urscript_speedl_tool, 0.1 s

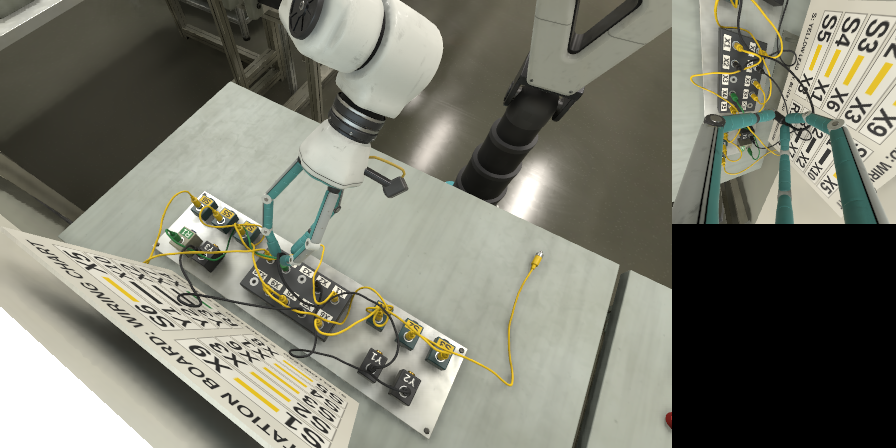R -81 441 180, -46 79 -41, -60 -61 -52, 15, tips 0 -22 199, 8 4 200, -8 6 200. Base. Camera 688, -2 89 46, 100 2 0

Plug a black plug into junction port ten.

speedl(in_tool([-0.127, 0.014, 0.117, 0.00, 0.00, 0.00]), a=5)
rq_move(255)
set_thumb([0.000, 0.000, 0.000])
set_index([0.000, 0.000, 0.000])
set_middle([0.000, 0.000, 0.000])
set_base([0.000, 0.000, 0.00])
